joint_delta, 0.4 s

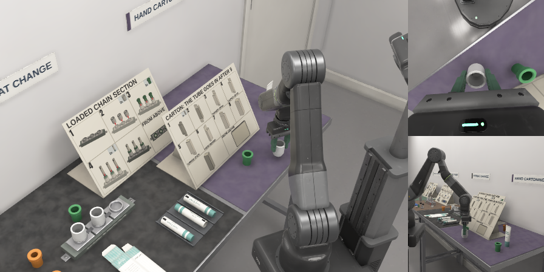R joints 102 42 92 0 46 -13, -102 -456 60, 0 0 -100, 100 3 0, 42. Torso joints 500. Base. Camera 669 663 1307, -28 -69 -67, -93 37 2

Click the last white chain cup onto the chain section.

R468411505500584527490 B500500500
